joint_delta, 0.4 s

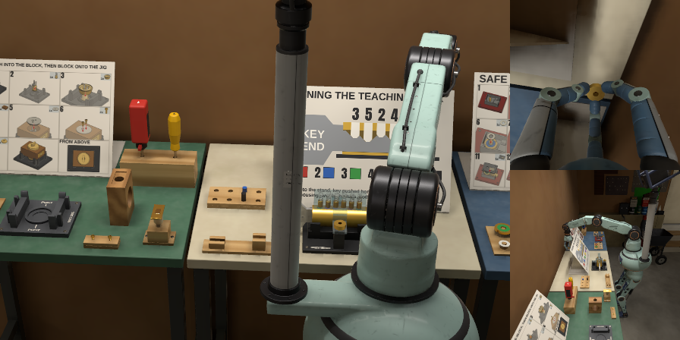R joints 12 65 41 1 69 5, 681 -150 86, 1 0 -100, 95 -30 1, 22, tips 0 -18 146, 17 10 146, -16 10 146. Torso joints 318. Base. Camera -1268 193 1163, 85 5 -53, 7 -100 1

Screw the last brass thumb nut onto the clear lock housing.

R503412523506540492485t500510496i488493494m511493495
